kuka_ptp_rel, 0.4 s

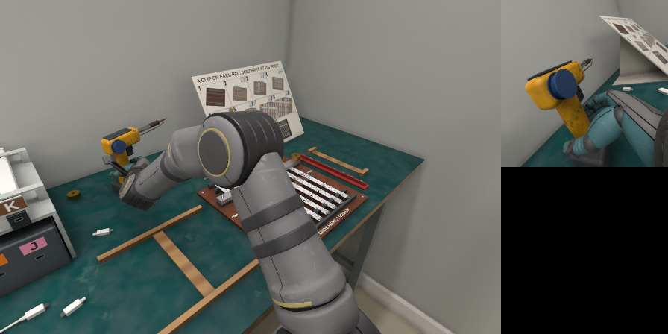R joints 12 38 19 96 41 -38 37, 701 -14 60, 88 32 -34, 34 -94 0, 57, tips 13 5 105, 18 74 106, 3 74 105. Torso joints 379. Base. Camera 21 172 450, 61 -60 -52, -69 -72 2

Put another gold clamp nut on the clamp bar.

GRIP(45.2)
SET_thumb({thumb_x 0.1, thumb_y 3.3, thumb_z 0.0})
SET_index({index_x -0.1, index_y -4.2, index_z 0.0})
SET_middle({middle_x 0.0, middle_y -5.6, middle_z 0.0})
